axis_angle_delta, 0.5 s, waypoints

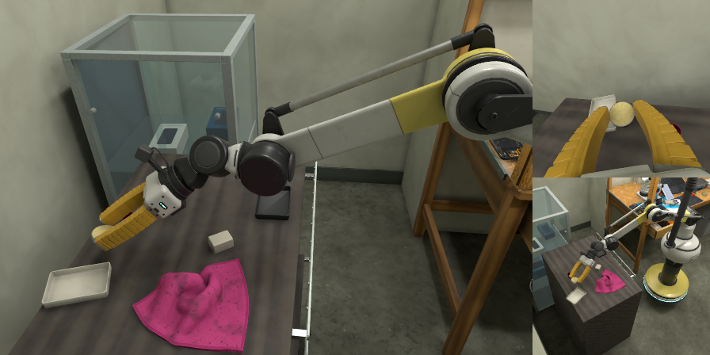R 50 970 74, -30 81 -50, 94 34 -2, 45. Camera -470 580 594, 81 12 -58, 13 -99 -2

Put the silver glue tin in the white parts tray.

position: -6.6 1.3 -2.0; rotation: 0.40 0.05 0.92 8.9; gripper: 4.3
